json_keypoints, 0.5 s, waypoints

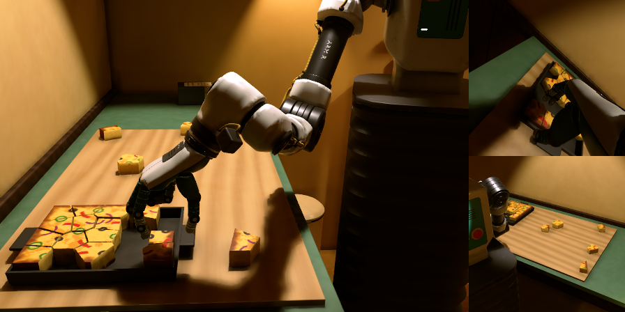R 515 -420 91, 1 0 -100, 40 -91 1, 54, tips 15 12 125, 23 81 126, 6 81 125, -10 41 65, -22 39 59. Base. Camera 1060 -158 439, -90 -25 -36, -27 96 1
{"arm": {"points": [514.0, -419.3, 211.4, 500.1, -385.6, 91.2, 530.2, -453.6, 91.6], "thumb": [15.1, 12.0, 124.9], "index": [23.5, 81.3, 125.7], "middle": [6.4, 81.3, 125.5], "ring": [-10.1, 41.1, 64.5], "little": [-21.7, 39.0, 58.8]}, "base": [0.0, 0.0, 0.000]}

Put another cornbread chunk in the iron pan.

{"arm": {"points": [440.5, -305.6, 215.8, 438.0, -268.7, 95.7, 442.6, -343.4, 96.0], "thumb": [14.9, 12.2, 124.9], "middle": [6.4, 81.9, 125.5], "ring": [-10.1, 40.1, 65.5], "little": [-21.6, 38.7, 59.0]}, "base": [-0.1, 0.0, 0.000]}
